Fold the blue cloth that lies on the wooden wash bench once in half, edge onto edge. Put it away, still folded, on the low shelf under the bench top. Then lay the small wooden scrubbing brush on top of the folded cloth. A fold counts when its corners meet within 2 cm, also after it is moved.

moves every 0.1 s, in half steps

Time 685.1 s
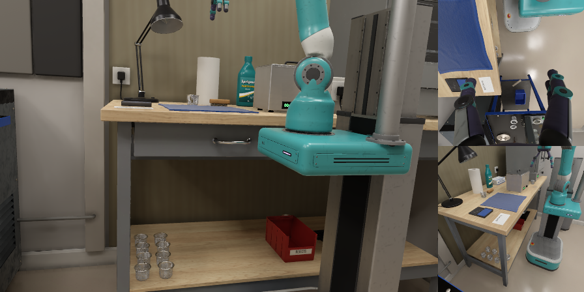C510 R495444508500600500525500403106t500437622i510562623m490562623e553414491

Rt500501500i500499500m500499500
R490510507500504500500t500509500i500491500m500491500
R477524517502510498500t500512500i500488500m500488500
R462542530502516496500t500511499i500489499m500489499
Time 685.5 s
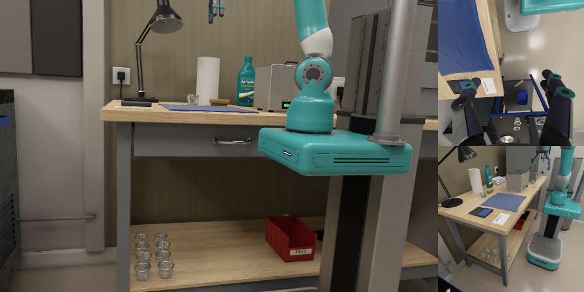C510 R492448511501600501520501402092t500446623i510552624m490552624e551414492

R450558541504522496500t500508499i500490499m500490499
R447568545504526498500t500507500i500489500m500489500
R445572545502528500500t500506500i500488500m500488500
R448576543502528500500t500506500i500488500m500488500
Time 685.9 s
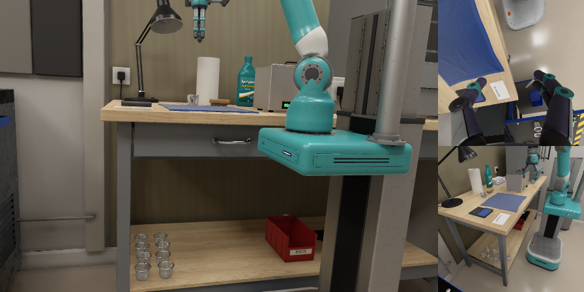C510 R481462520504600502501502400071t500454622i510540623m490540623e541417496

R450578543502530500500t500507500i500488500m500488500
R452580541502530502500t500508500i500490500m500490500
R456582541500530504500t500508500i500495500m500495500
R458582539500532504500t500509500i500496500m500496500
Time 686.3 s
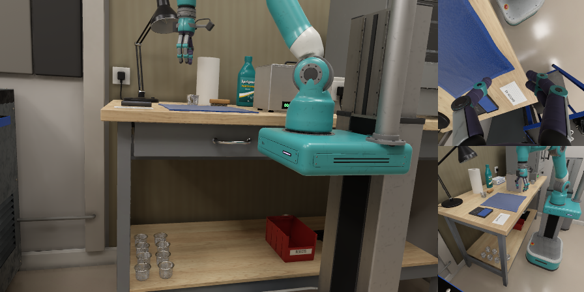C510 R471480529504600501479502402052t500463622i510530623m490530623e531422502

R462584538500532504500t500509500
R466588536498532506500t500502500i500495500m500495500
R470590532498530506500t500514497i500487497m500487497
R479584523498522506500t500505499i500496499m500496499
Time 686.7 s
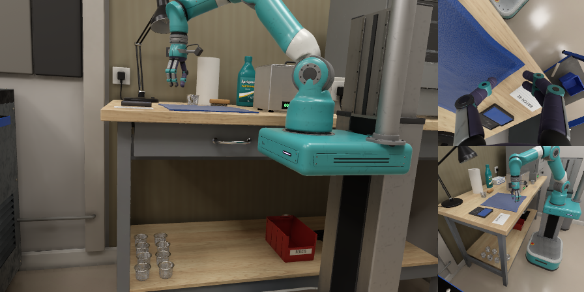C510 R464499537501600500457500410034t500474621i510522622m490522622e523429508

R491574511496512504500t500501500i500503500m500503500
R498558504
R500540502498502502500i500505501m500505501
R500524500
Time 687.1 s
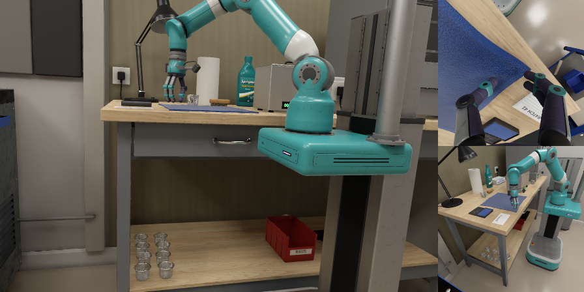C510 R463510537499600497454497411041t500472622i510527623m490527623e520432511

hold
hold
R500500500
R500504500
R500508500498498502500
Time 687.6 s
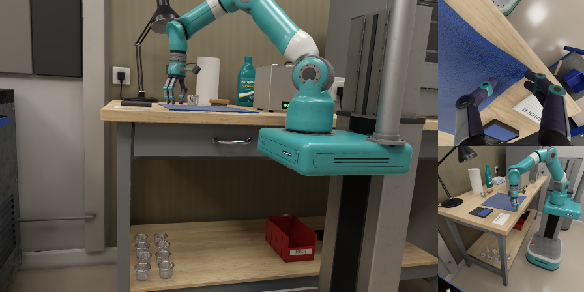C510 R463511537499600497454497411041t500472622i510527623m490527623e519432511

R500510500
R500510500498500500500
R500512498
R500512498
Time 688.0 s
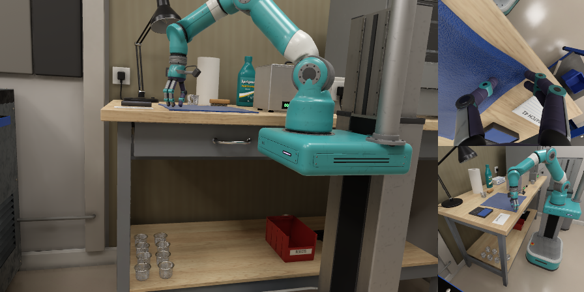C510 R463513537498600496454496411041t500472622i510527623m490527623e519433511

R500512500
R500510500
R500512500
R500512498
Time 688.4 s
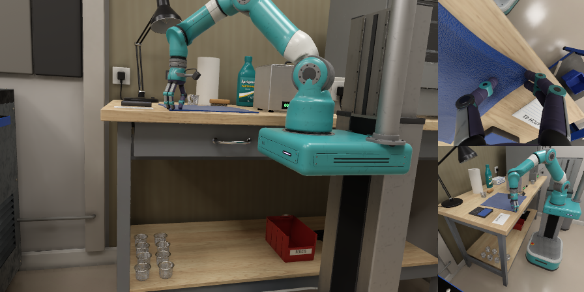C510 R463516537498600496454496411041t500472622i510527623m490527623e518433512

R500500500
hold
hold
Rt500499501
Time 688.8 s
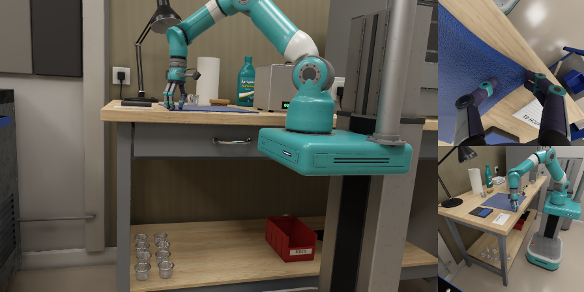C510 R463515537498600496454496411041t500472622i510527623m490527623e518433512

hold
hold
R500504498
R500508498
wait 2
Rt500504500i500496500m500496500
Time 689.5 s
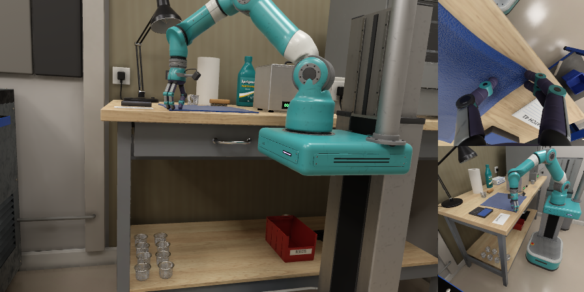C510 R463515537498600497454496411041t500471622i510527623m490527623e518433511

R500506500t500505500i500495500m500495500
hold
Rt500505500i500495500m500495500
R500504498t500505500i500495500m500495500
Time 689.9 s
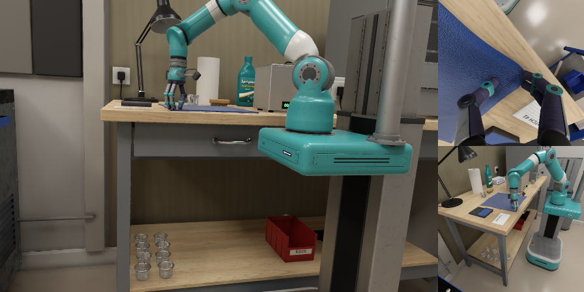C510 R464515537498600497454496411033t500474622i510522623m490522623e518433511

Rt500505500i500495500m500495500
Rt500505500i500495500m500495500
Rt500505500i500495500m500495500
Rt500505500i500495500m500495500
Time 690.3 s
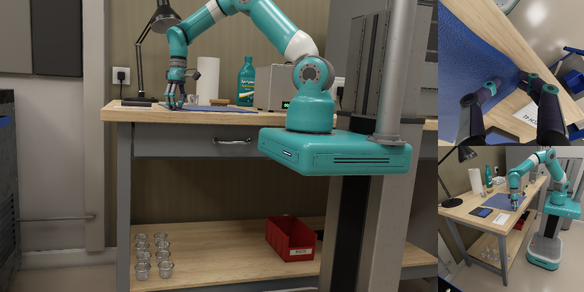C510 R464515537498600497454496411024t500478622i510516623m490516623e519433511

Rt500505500i500495500m500495500
R500506498t500505500i500495500m500495500
Rt500505500i500495500m500495500
Rt500505500i500495500m500495500
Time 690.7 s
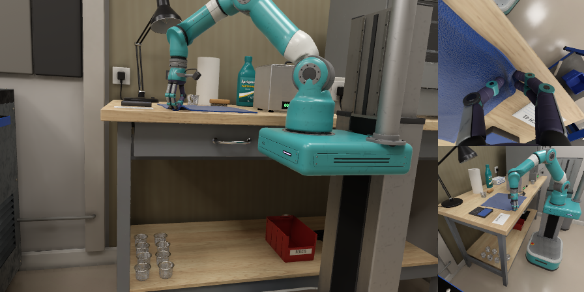C510 R464515537498600497454496411014t500483622i510511623m490511623e519433511

Rt500505500i500495500m500495500
Rt500505500i500495500m500495500
R498504500t500505500i500495500m500495500
Rt500505500i500495500m500494500
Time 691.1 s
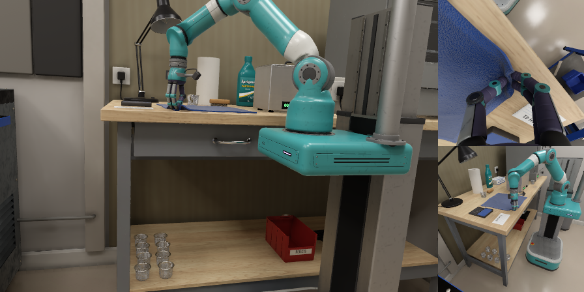C510 R464515537498600497454496411005t500487622i510506623m490506624e519433511

Rt500505500i500495500m500494500
R500506498t500506500i500494500m500493500
Rt500502499i500496499m500496499
R500506498t500509496i500493497m500492496
R500506500t500516493i500488494m500487493
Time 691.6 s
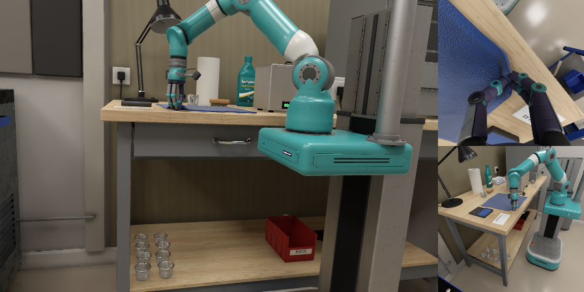C510 R464515537498600497454496411000t500488623i510503624m490502624e519433511

R500504500t500521490i500485492m500484491
Rm500485492
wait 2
R502484500502504500500
R504460504504510498500
R512436507504518498500
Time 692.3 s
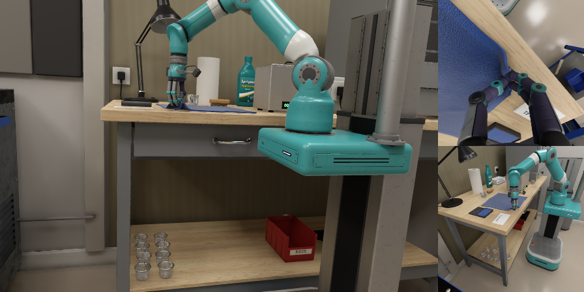C510 R464511537499600498451497413000t500489623i510503624m490502624e520432511

R521424513504526498500
R531426516502536498500
R537434520502544498500
R545444523500550498500
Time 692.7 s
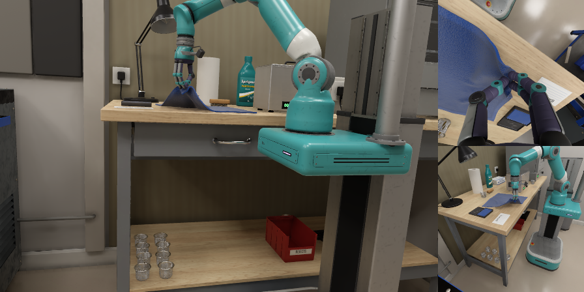C510 R470496541499600500431500428000t500489623i510502623m490502624e527426509

R549452523500550498500
R553460523500550500500
R555466521500548500500
R559474521500548498500
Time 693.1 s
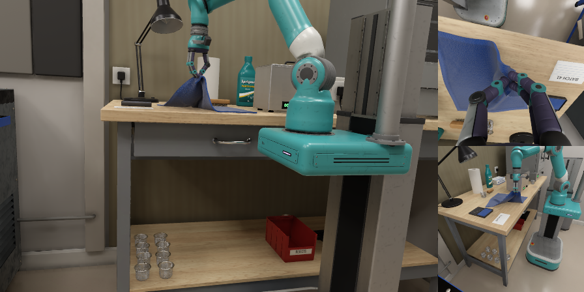C510 R482487546499600500409499458000t500490623i510502623m490502624e535422508

R559484521500550498500
R557500519500550498500
R557516515500548498500
R557530513500548500500
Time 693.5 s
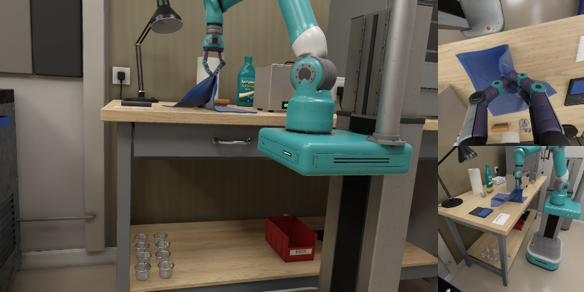C510 R494487549500600500400500493000t500490622i510502623m490502624e543418507

R557538513500550500500
R559548513500550498500
R557554511500546498500
R547554507500538500500
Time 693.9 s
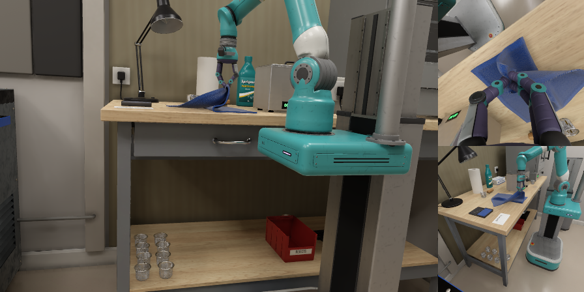C510 R507496552500600500404500529000t500490622i510502623m490502624e548417506

R536548504502530500500
R526536502502522500500
R518524503500514500500
R510512501
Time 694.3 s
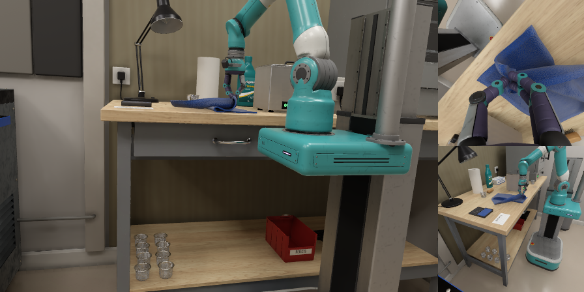C510 R513505553500600500411500545000t500490622i510502623m490503624e549417507

R502504500500502498500
hold
hold
hold
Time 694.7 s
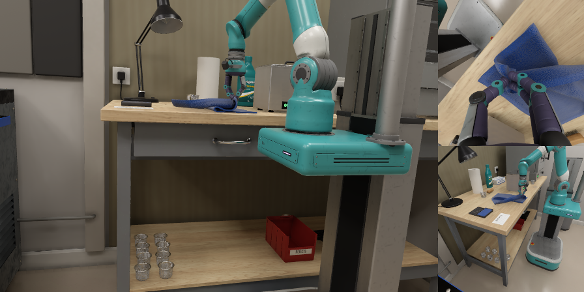C510 R513505553500600500411500546000t500490622i510502623m490503624e549417507

R510514501
R518528503
R518530503
R514524501
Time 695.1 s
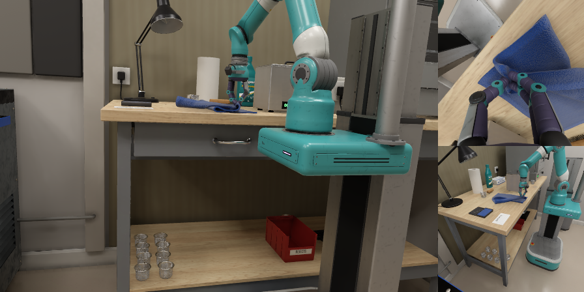C510 R516510553500600500411500546000t500490622i510502623m490502624e549417509

R510518501
R508512502
hold
R502502500
hold
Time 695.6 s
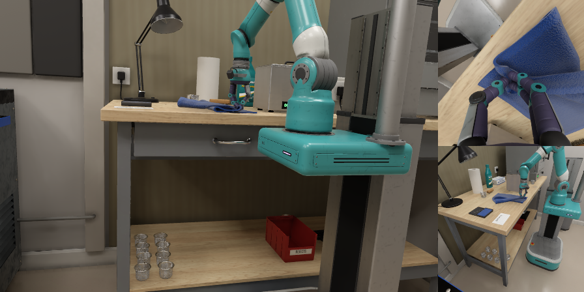C510 R518512553500600500411500546000t500490622i510502623m490502624e549418510

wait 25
Rt500514493i500491495m500490494
Rt500500498i500506499m500505499
Rt500487500i500520500m500519500
Rt500483500i500523500m500523500
Rt500484501i500523500m500523500
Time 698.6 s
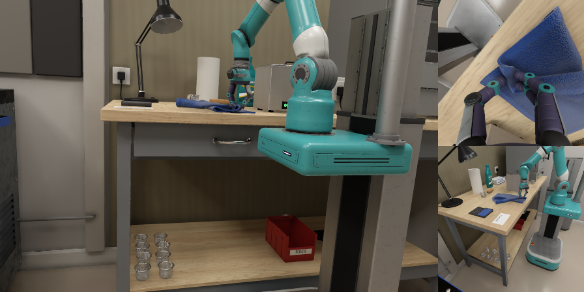C510 R518512553500600500411500546020t500481622i510516623m490515624e549418510

Rt500492500i500517499m500511499
Ri500512499
hold
R502484498
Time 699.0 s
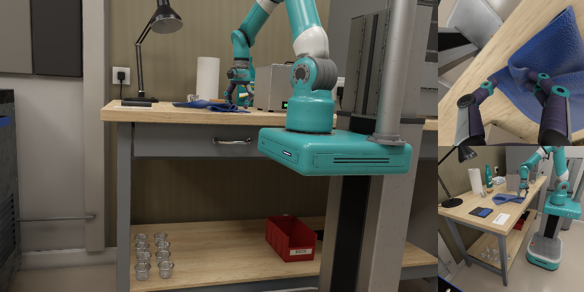C510 R518512553500600500411500546042t500473622i510532622m490526623e549418510

R506462496i500501500m500500501
R498448502500488500500i500495501
R483444511500470500500i500493501
R463460522500454500500m500499500
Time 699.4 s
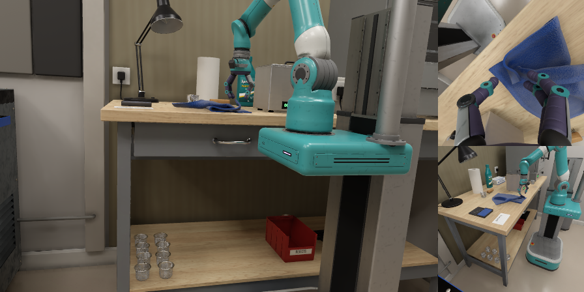C510 R517503554500600500407500536041t500473622i510530623m490526624e551416506

R448484529500444500500
R442498533500440500500i500498500
R440502536500436500500
R440502536500436502500
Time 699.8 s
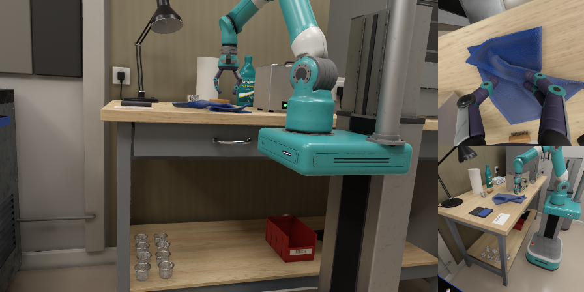C510 R505500561501600500400501493039t500473622i510526623m490526623e544420513

R440502534500438502500
R440500534500438500500
R440500536500436500500
R440500536500436502500
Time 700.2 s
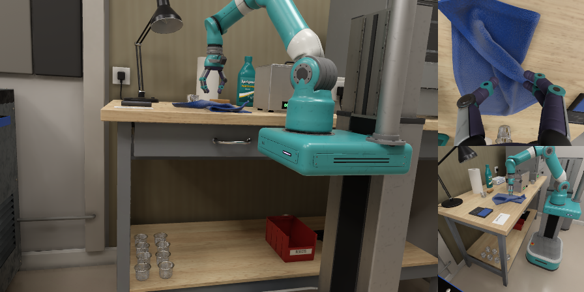C510 R492501568501600499414500449039t500473622i510526623m490526623e534428521

R440502534500436502500
R440502534502438502500
R440504536502442502500
R442512535500458502500
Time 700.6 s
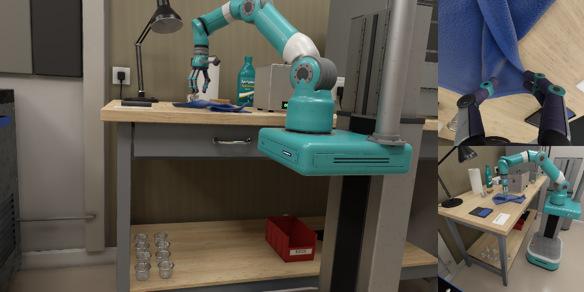C510 R479501576500600500445500416039t500473622i510526623m490526623e525439529

R444524533498478502500
R453526527498490502500
R467520520
R483510511500500502500
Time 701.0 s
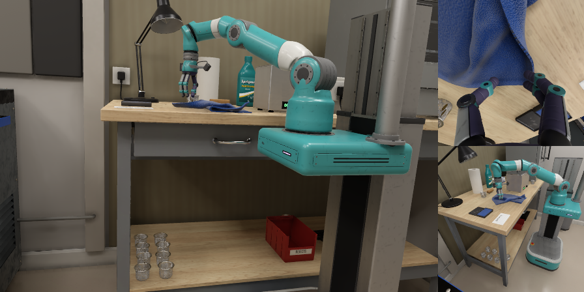C510 R470506581500600498455498411039t500473622i510526623m490526623e516457536

R490506507
hold
hold
hold
hold
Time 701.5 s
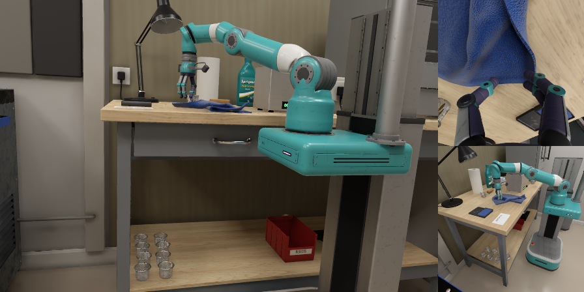C510 R469507582499600498455498411039t500473622i510526623m490526623e515461537

R498500500
R498500498500504500500t500498500i500502500m500502500
R496502496500518500500
R494504494500532500500
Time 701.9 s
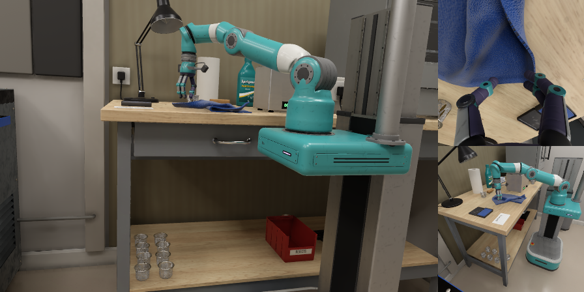C510 R468507582499600498450498414041t500472622i510527623m490527623e515461537

R491506490500548502500
R489506489500558502500
R489506489498562500500
R487508489498560500500
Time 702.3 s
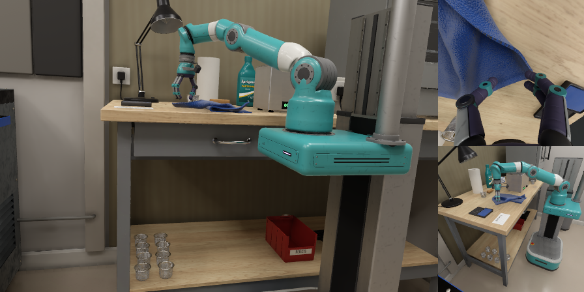C510 R466508580498600498420497440042t500471622i510528623m490528623e515458535

R489508491500552500500
R493504490500542500500
R496504494500530500500
R496502496500520500500
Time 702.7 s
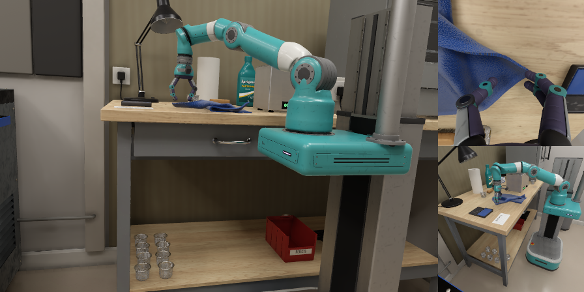C510 R464510578498600499405497468042t500471622i510528623m490528623e514457534

R498500498500510502500
hold
R500500500500500500500
hold
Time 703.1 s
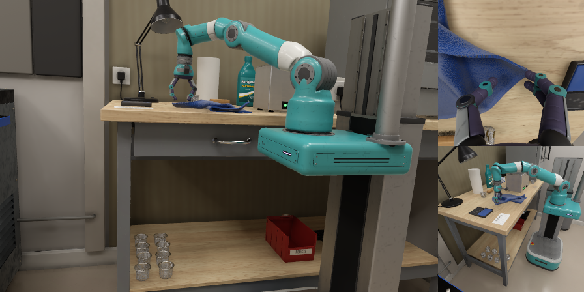C510 R464510578497600499404497472042t500471622i510528623m490528623e514456534

hold
R500500498500486500500t500505500i500495500m500495500
R502498494500468500500
R501498490500452500500t500505500i500495500m500495500
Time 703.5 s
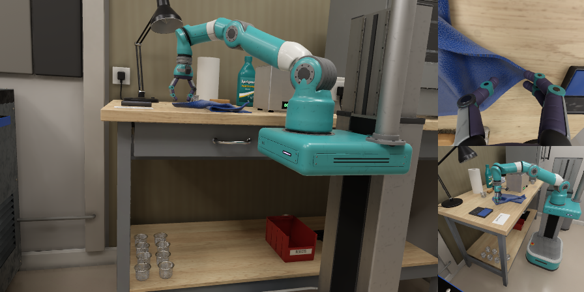C510 R464510577497600499408497462036t500474622i510525623m490525623e514456533

R501498486500442500500t500501500i500499500m500499500
R499498486500436500500t500506499i500496499m500495499
R499496486500434500500t500502500i500498500m500498500
R501498486500434500500t500506498i500495499m500495499
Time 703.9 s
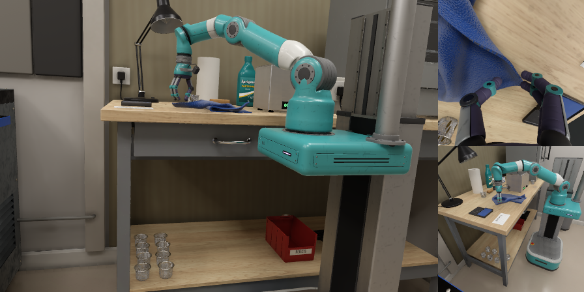C510 R464509574498600498434497425028t500479622i510521623m490521623e515453532

R501500486500438500500t500499500i500499500m500500501
R501510490500456500500m500501500
R500522494500474500500t500498501i500501501m500501500
R500526498500488500500
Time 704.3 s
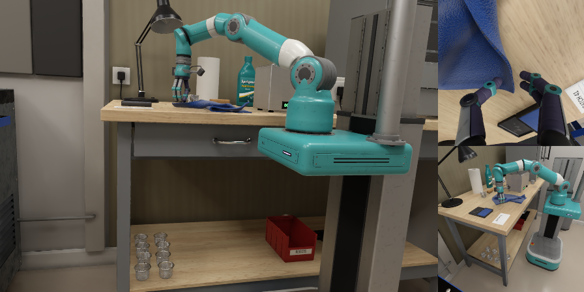C510 R464511572499600497463497407028t500479622i510520623m490521623e515451531

R500522498
R500514500
R500510500
hold
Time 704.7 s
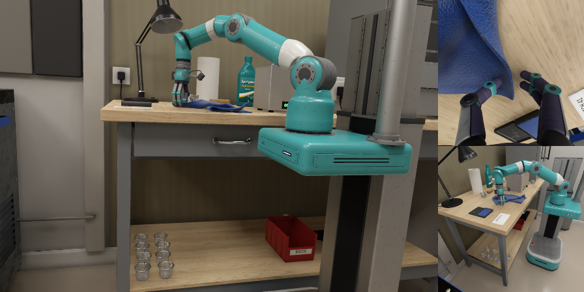C510 R464515572499600497464497407028t500478622i510521623m490520623e515452531

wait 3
Rt500505500i500495500m500495500
hold
Rt500505500i500494500
Rt500505500i500494500m500495500
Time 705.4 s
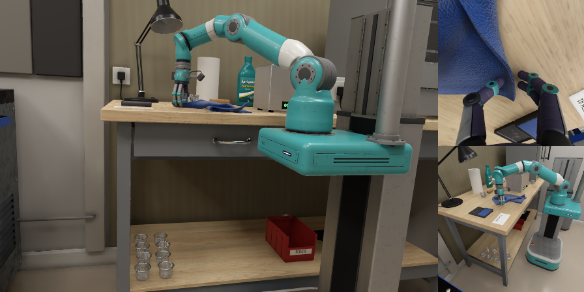C510 R464515572499600497464497407019t500483622i510516623m490516623e515452531

Rt500505500i500494500m500495500
Rt500505500i500494500
Rt500505500i500494500m500495500
Rt500505500i500494500m500495500
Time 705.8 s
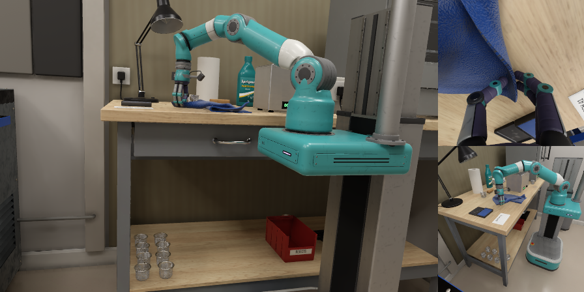C510 R464515572499600497464497407008t500488622i510510624m490511623e515452531

Rt500505500i500494500m500495500
Rt500505500i500494500m500495500
Rt500505500i500494500m500495500
Rt500506500i500493499m500495500
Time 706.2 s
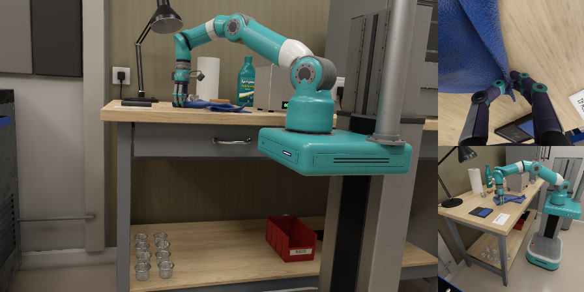C510 R464515572499600497464497407000t500492624i510505625m490506624e515452531

Rt500507499m500494500
Rt500502498m500493499
Rt500508497i500492497m500495498
R500502500t500515493i500487494m500490495
Rt500521489i500483491m500486492
Rt500522488i500482490m500485491
Rm500485492
Ri500483491
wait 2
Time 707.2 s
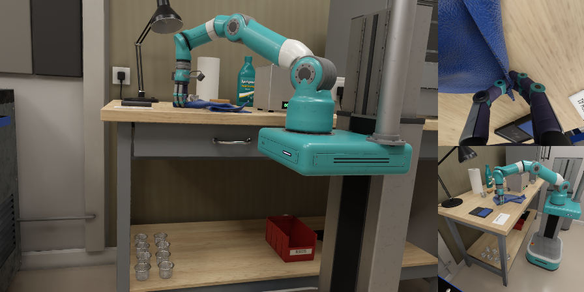C510 R464515572499600497464497407000t500494623i510503625m490504624e515452531

R502478502502502498500
R506454508504506498500
R517438523506518500500
R530430540506528504500
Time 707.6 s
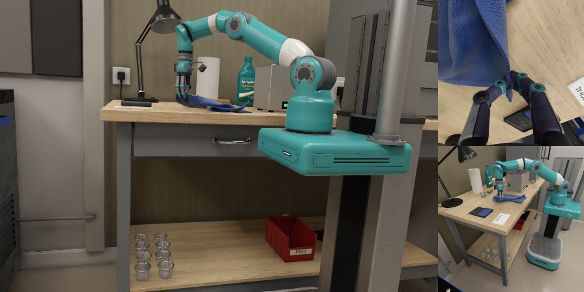C510 R467505575499600501456500410000t500494623i510503625m490504624e516450531

R539434554506536506500
R546444561506538508500
R550454567509540510500
R554466571509542512500
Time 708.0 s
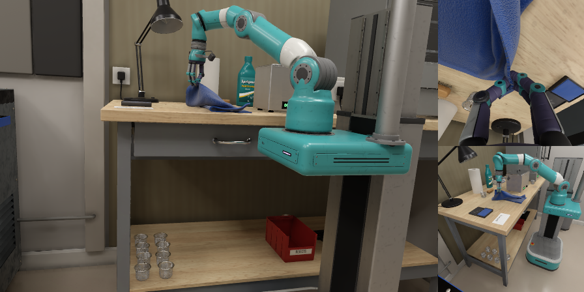C510 R477493589493600507432501427000t500494623i510503624m490504624e522448535

R556490573509544510500
R554512575506544508500
R552532571504544508500
R548542567504540508500
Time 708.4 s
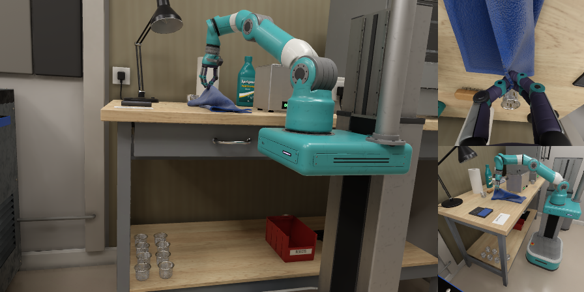C510 R489497604490599514412498452000t500494623i510502624m490504624e529448541

R541544554504532506500
R531544542504524504500
R520534529504518504500
R513524519502512502500
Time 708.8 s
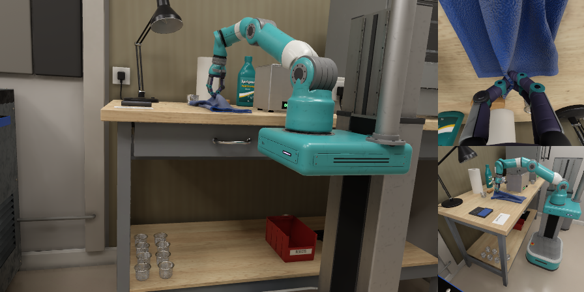C510 R495505613490598518406496468000t500494623i510502624m490504624e532451545

R509512510
hold
hold
hold
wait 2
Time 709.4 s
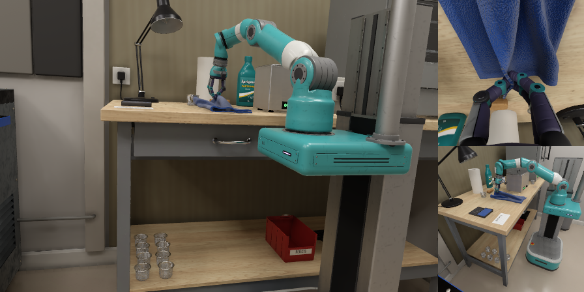C510 R496506613490598518405496469000t500494623i510502624m490504624e533452546

R514502505
R531504512498500496500
R537510514496502496500
R533516512494502496500
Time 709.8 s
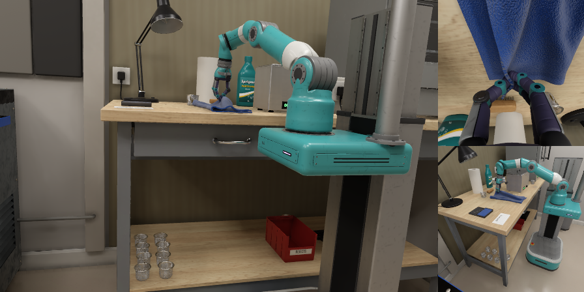C510 R502508616492598516405497469000t500494623i510502624m490504624e535453547

R525520509496500496500
R518522507496500496500
R512516503
R508510502498500498500
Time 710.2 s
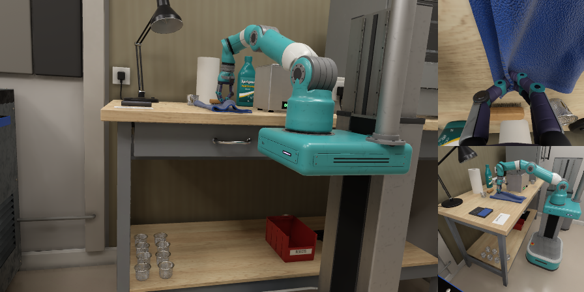C510 R505512617494599513405498469000t500494623i510502624m490504624e536456549

R504506502
hold
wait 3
Rt500520489
Rt500510494i500494495m500495496
